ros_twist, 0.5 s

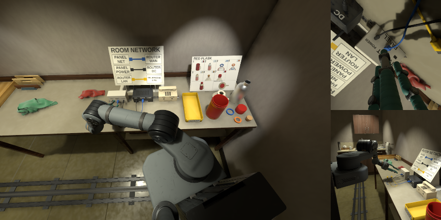R 691 286 92, 79 -36 -49, -45 20 -87, 34. Base. Camera 5 142 897, 50 -21 -84, -39 -92 0

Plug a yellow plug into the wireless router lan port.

twist: {linear: {x: -0.021, y: -0.004, z: -0.008}, angular: {x: 0.00, y: -0.01, z: 0.59}}
gripper: {position: 0.034}
cmd_vel: {linear: {x: 0.000, y: 0.000}, angular: {z: 0.000}}
